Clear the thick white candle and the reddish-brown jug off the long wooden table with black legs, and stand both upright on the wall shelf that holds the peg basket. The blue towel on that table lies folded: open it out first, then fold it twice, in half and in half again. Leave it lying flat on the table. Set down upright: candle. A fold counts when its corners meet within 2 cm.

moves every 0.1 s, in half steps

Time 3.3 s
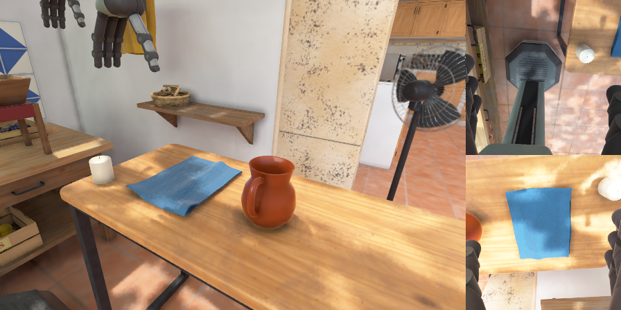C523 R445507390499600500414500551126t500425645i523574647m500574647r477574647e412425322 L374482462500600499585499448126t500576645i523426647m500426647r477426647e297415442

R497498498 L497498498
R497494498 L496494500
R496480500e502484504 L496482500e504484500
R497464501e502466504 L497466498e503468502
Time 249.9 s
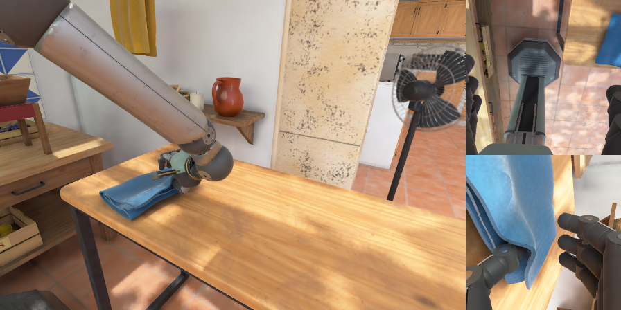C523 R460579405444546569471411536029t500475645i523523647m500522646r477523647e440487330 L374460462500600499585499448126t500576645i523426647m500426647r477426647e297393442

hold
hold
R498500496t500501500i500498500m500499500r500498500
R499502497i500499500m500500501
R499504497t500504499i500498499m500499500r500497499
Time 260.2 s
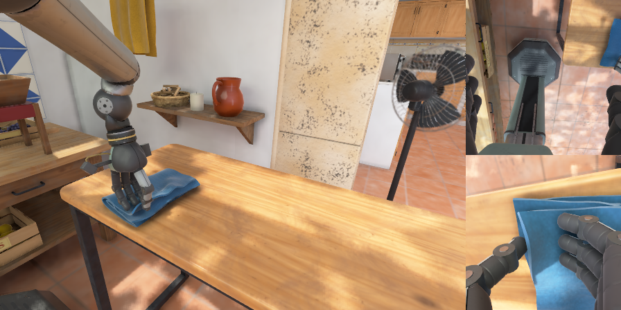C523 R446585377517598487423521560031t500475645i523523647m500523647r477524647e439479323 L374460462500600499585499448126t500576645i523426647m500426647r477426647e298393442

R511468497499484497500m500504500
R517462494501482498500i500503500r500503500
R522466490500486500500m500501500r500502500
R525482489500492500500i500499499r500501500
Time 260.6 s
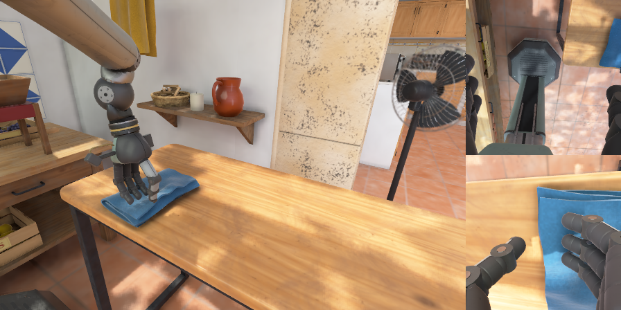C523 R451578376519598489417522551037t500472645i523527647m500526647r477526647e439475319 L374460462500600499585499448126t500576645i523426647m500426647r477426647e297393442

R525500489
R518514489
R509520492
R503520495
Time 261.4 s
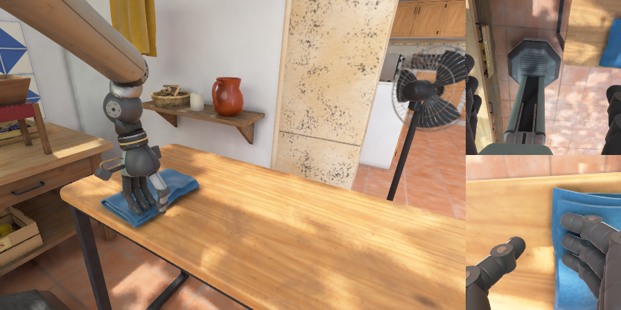C523 R455586373519598490416522550036t500472645i523526646m500526647r477526647e438476319 L374460462500600499585499448126t500576645i523426647m500426647r477426647e297393442

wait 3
Ri500501501
hold
R498502499
R498504499
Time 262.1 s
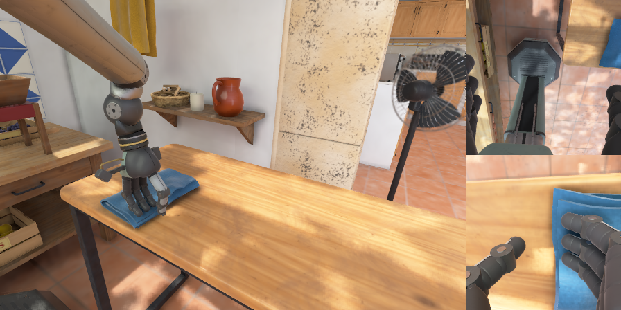C523 R455586373519598490416522550037t500472645i523526647m500526647r477526647e438476319 L374460462500600499585499448126t500576645i523426647m500426647r477426647e297393442

R498504499
R499506497m500499500
R499498497
R499486497
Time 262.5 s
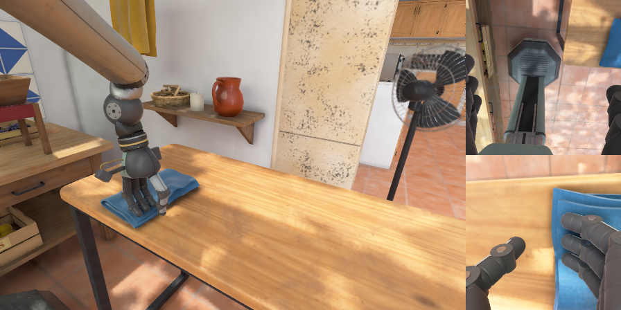C523 R455586373519598490416522550036t500472645i523526647m500526647r477526647e438476319 L374460462500600499585499448126t500576645i523426647m500426647r477426647e298393442

R499478497
R498474499
R493470505
R488466509i500500499m500501500
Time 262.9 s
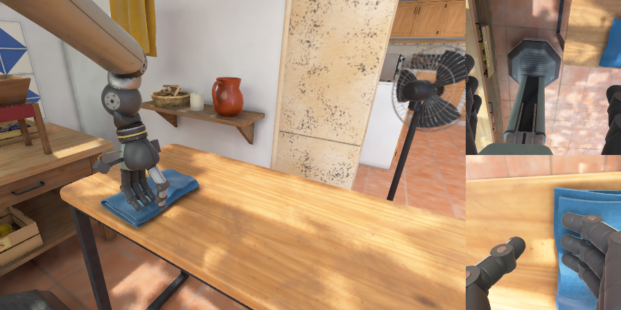C523 R454580373519598490416522550036t500472645i523527647m500525647r477526647e438474317 L374460462500600499585499448126t500576645i523426647m500426647r477426647e297393442

R480464514
R474462517
R478472515
hold
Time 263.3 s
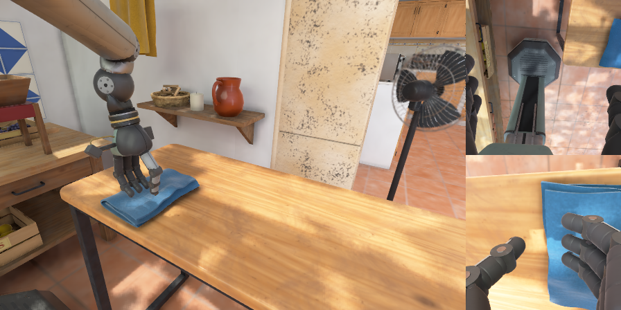C523 R450574376519598490416522550036t500472645i523526646m500526647r477526647e438473318 L374460462500600499585499448126t500576645i523426647m500426647r477426647e297393442

R497496501
hold
hold
R518504517
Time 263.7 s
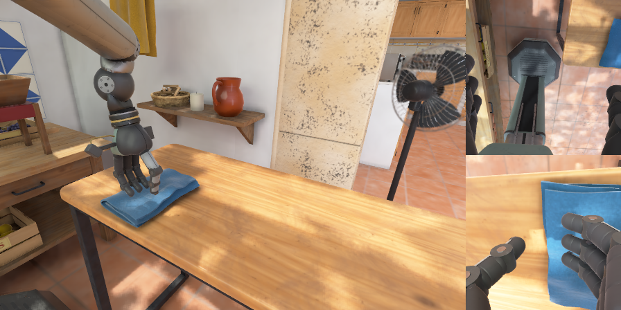C523 R451574377519598489416522550037t500472645i523526646m500526647r477526647e438473318 L374460462500600499585499448126t500576645i523426647m500426647r477426647e297393442

R546510540
R559514553
R559518553
R542524538
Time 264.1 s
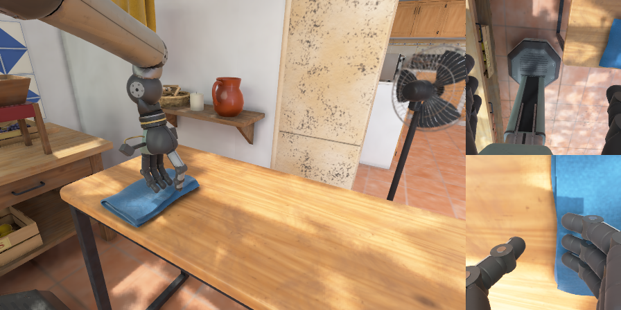C523 R463578388519598489416522550037t500472645i523526646m500526647r477526647e441480328 L375460462500600499585499448126t500576645i523426647m500426647r477426647e297393442

R519528518
R507528504e503508515
R500526500
R499520502
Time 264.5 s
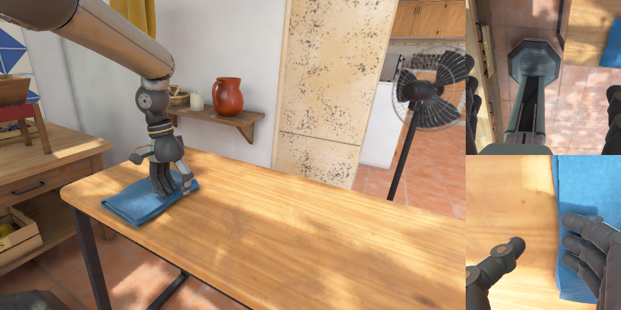C523 R465585389519598489416522550037t500472645i523526646m500526647r477526647e441482332 L374460462500600499585499448126t500576645i523426647m500426647r477426647e297393442

R498518499
R500498500
R500474500
R502460504
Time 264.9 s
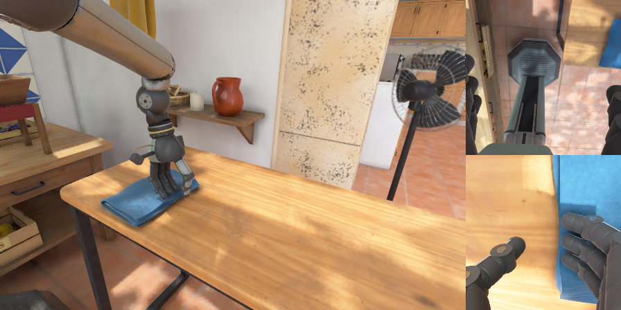C523 R466583390519598490416522550036t500472645i523526646m500526646r477526647e441483332 L374460462500600499585499448126t500576645i523426647m500426647r477426647e297393442

R502460508
R512470523
R525480540
R532488553e508512558
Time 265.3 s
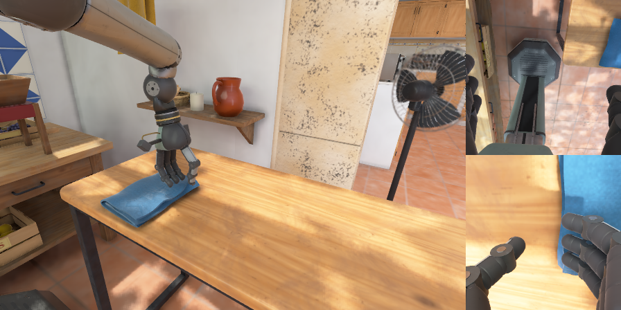C523 R470578396519598490416522550036t500472645i523526646m500526646r477526647e442482336 L374460462500600499585499448126t500576645i523426647m500426647r477426647e297393442

R534492557e510500563
R525494540500500500500e507496548
R510494515
hold
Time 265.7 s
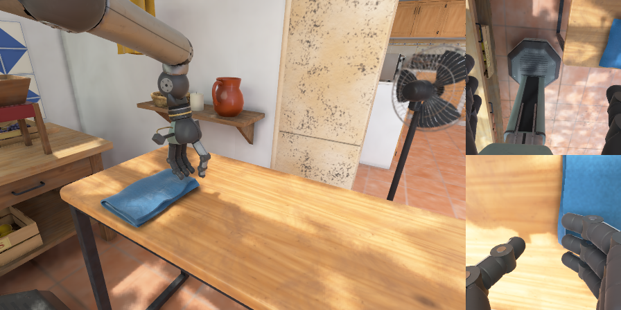C523 R475577403519598489416522550036t500472645i523526646m500526646r477526647e443482345 L374460462500600499585499448126t500576645i523426647m500426647r477426647e297393442

hold
hold
hold
R499512502
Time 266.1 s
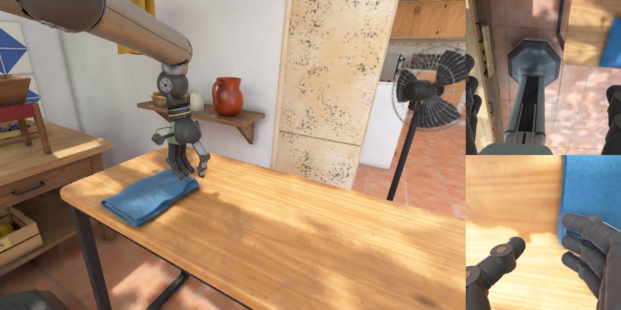C523 R475577403519598490416522550036t500472645i523526646m500526646r477526647e443482344 L374460462500600499585499448126t500576645i523426647m500426647r477426647e297393442

R499526502
R500532500
R501526498
R498520499
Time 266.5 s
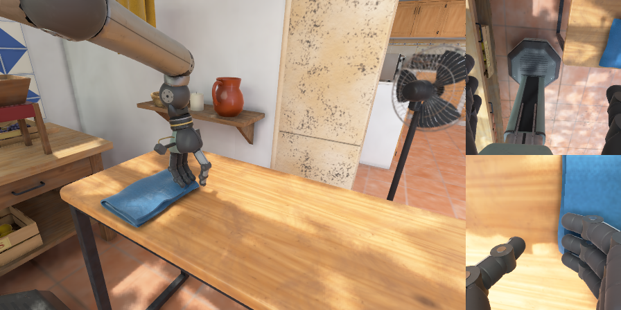C523 R475584403519598489416522550036t500472645i523526646m500526646r477526647e443485346 L374460462500600499585499448126t500576645i523426647m500426647r477426647e297393442

R497514501
R500512500
R502510501
R500506500
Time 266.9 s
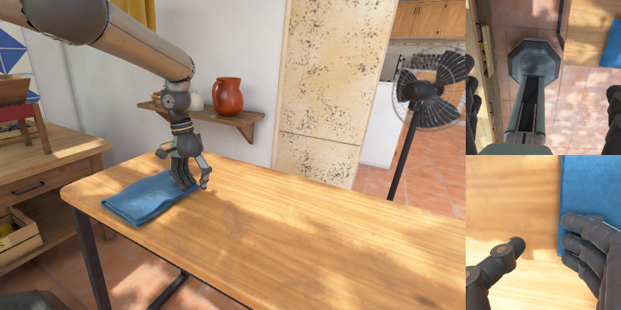C523 R476587403519598490416522550036t500472645i523526646m500526646r477526647e443486347 L374460462500600499585499448126t500576645i523426647m500426647r477426647e297393442

hold
Ri500500501
hold
R499498497
R502488497
R505480496
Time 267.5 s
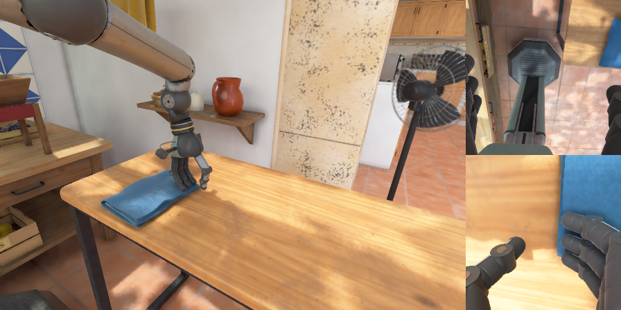C523 R476586403519598490416521550036t500472645i523527647m500526646r477526647e443486347 L374460462500600499585499448126t500576645i523426647m500426647r477426647e297393442

R505472496i500499500m500500501
R505468499
R509458508
R513452514m500499500e506478517
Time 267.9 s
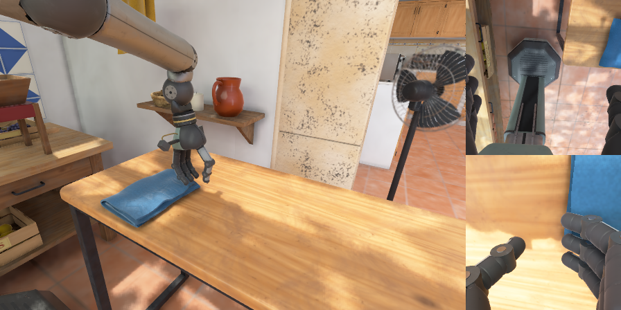C523 R478580403519598490416522550037t500472645i523526647m500526647r477526647e443484346 L374460462500600499585499448126t500576645i523426647m500426647r477426647e297393442

R514448520e507474525
R514452520e505476524
R507470511e503484518
hold
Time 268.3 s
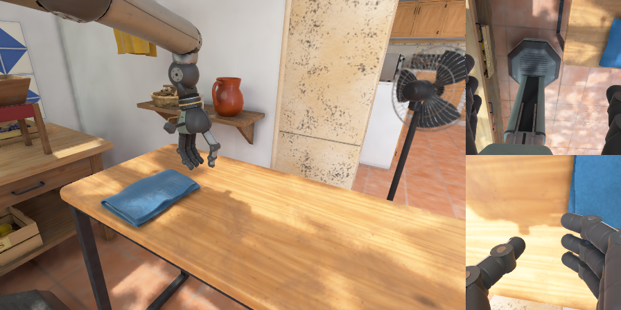C523 R481571407519598490416522550036t500472645i523526647m500526647r477526647e444478350 L374460462500600499585499448126t500576645i523426647m500426647r477426647e297393442

hold
hold
R485480519t500499500i500501500m500501500r500501500e502490517
R471462539t500495500i500505500m500505500r500505500e504474530
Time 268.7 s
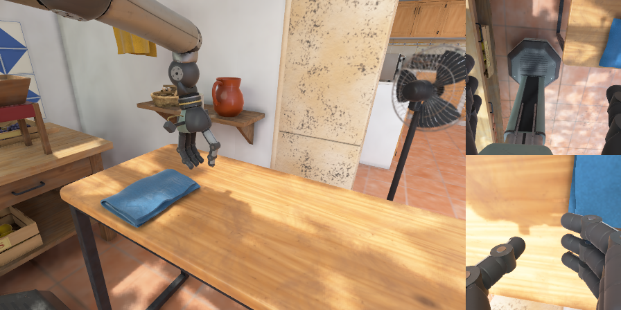C523 R480570408519598490416522550036t500472645i523526647m500526647r477526647e444477351 L375460462500600499585499448126t500576645i523426647m500426647r477426647e297393442

R464454546t500492500i500508500m500508500r500508500e504466537
R464458542t500489500i500511500m500511500r500511500e503466539
R479474525e500480523
R492490507e499494509
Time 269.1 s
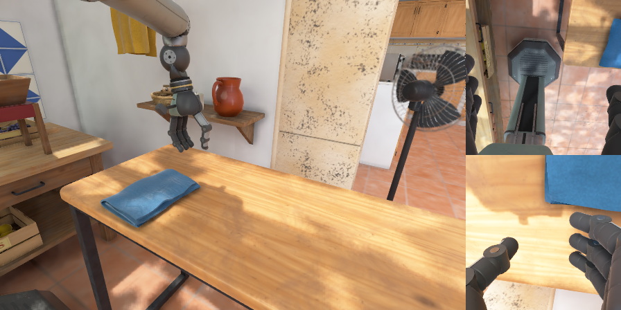C523 R474562417519598490416522550054t500464645i523535647m500535647r477536647e445471357 L374460462500600499585499448126t500576645i523426647m500426647r477426647e297393442

hold
hold
hold
hold
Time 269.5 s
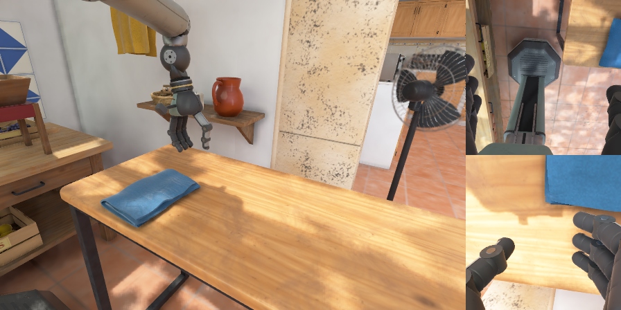C523 R474562416519598490416521550059t500461645i523537647m500537647r477538647e445471357 L375460462500600499585499448126t500576645i523426647m500426647r477426647e297393442

R479462476t500497500i500503500m500503500r500503500e502470476
R463428453t500493500i500507500m500507500r500507500e501434450 Le507502500
R459418444t500490500i500510500m500510500r500510500e497422445
R459424446t500488500i500512500m500512500r500511500e492424449
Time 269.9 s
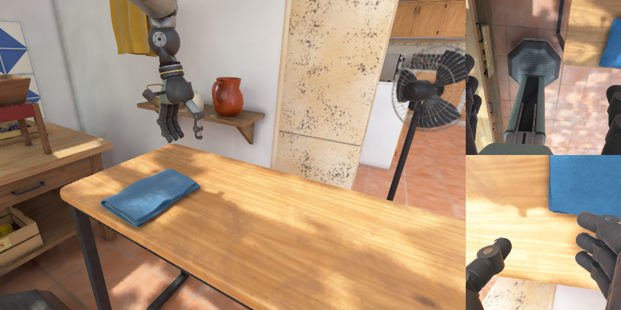C523 R469550409519598490416522550069t500456645i523543647m500543647r477543647e445460348 L374460462500600499585499448126t500576645i523426647m500426647r477426647e297393442

R464432451500500500500t500487500i500512500m500512500r500512500e488432456
R466436455t500487500i500512500m500512500r500512500e485436459
R467438458m500508499e483440462
R478456471e487460474
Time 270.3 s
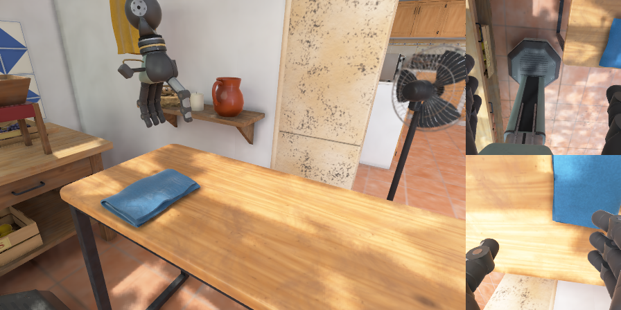C523 R462537399520598490416522550096t500443645i523556647m500556647r477556647e442446337 L374460462500600499585499448126t500576645i523426647m500426647r477426647e298393442

R488480489i500502499e495482493
hold
hold
hold
